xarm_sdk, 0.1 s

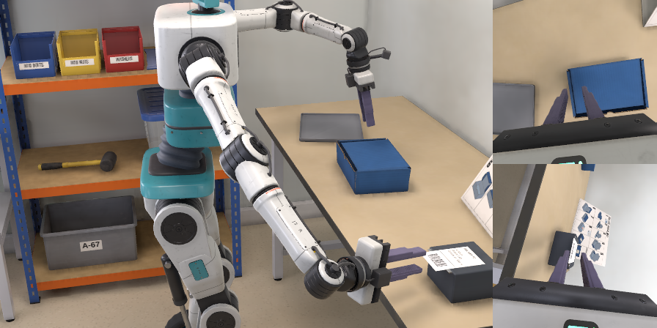R 477 -610 94, 86 47 -19, 17 9 98, 29. L 561 131 146, 21 0 -98, 1 -100 0, 36. Base. Camera 26 -1814 857, 7 92 -40, 100 -9 -2
right.set_servo_cartesian([476.9, -609.9, 94.1, 101.0, 0.0, 118.6])
right.set_gripper_position(192)
left.set_servo_cartesian([560.9, 130.6, 145.5, 179.9, -12.1, 0.4])
left.set_gripper_position(241)
base.move(0.0, 0.0, 0.0)

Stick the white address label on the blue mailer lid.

right.set_servo_cartesian([481.0, -608.0, 91.6, 100.9, 0.0, 118.6])
